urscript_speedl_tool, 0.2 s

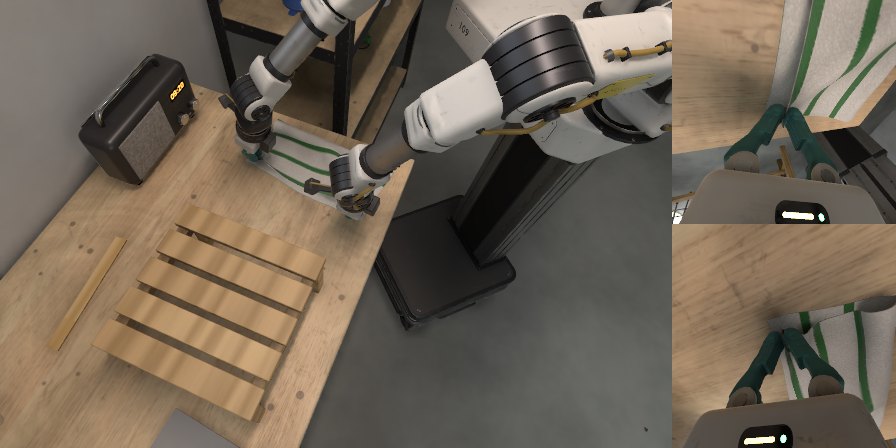R -159 742 569, -13 98 12, 49 -4 87, 1. L 69 743 432, 15 95 27, 47 -31 83, 1. Camera 771, 3 88 47, 100 -3 0

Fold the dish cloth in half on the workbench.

speedl(in_tool([0.000, 0.000, 0.000, 0.00, 0.00, 0.00]), a=5) # right
rq_move(249) # right
speedl(in_tool([0.000, 0.000, 0.000, 0.00, 0.00, 0.00]), a=5) # left
rq_move(254) # left
